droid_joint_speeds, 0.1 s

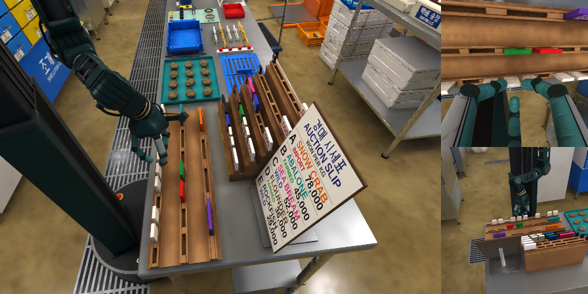R joints 81 -12 110 30 -105 66, 156 -224 897, -7 -19 -98, -79 -59 17, 29, tips 0 -23 153, 20 11 153, -20 11 152. Torso joints 843. Base. Camera 115 -682 1411, 31 58 -75, 87 -49 -3

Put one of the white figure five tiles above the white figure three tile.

[0.05, 0.00, -0.04, -0.01, 0.02, -0.06, 0.80, 0.000, 0.000, 0.000, 0.000, 0.000, 0.000, 0.000, 0.000, 0.000, 0.000, 0.000, 0.000, 0.00]
